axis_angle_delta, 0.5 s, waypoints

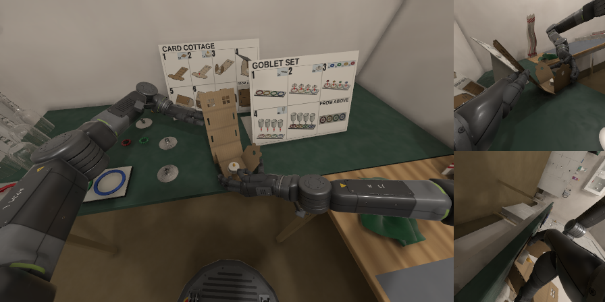R 450 -25 24, 85 41 -33, -47 87 -16, 96, tips 8 -27 116, 21 88 125, 4 120 123, -13 117 118, -21 39 60. L 583 146 55, -37 -39 -84, -13 92 -37, 30, tips 56 -103 75, 27 -143 97, 4 -153 102, -18 -144 98, -40 -122 87. Base. Head 3 40. Camera 163 4 473, 64 4 -77, 5 -100 -1

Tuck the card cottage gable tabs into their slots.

right position: -0.1 0.0 -0.4; rotation: -0.64 0.34 -0.69 1.2; thumb: 0.1 1.5 0.7; index: 0.6 0.8 0.0; middle: 0.0 -0.1 0.1; ring: -0.2 0.6 -0.3; little: 0.0 0.0 0.0
left position: 0.1 0.0 -0.1; gripper: 3.0; thumb: 0.0 -0.1 0.0; index: 0.0 0.1 0.0; middle: 0.0 0.0 0.0; ring: 0.0 0.0 0.0; little: 0.0 -0.1 -0.2
base: 0.0 0.0 0.0
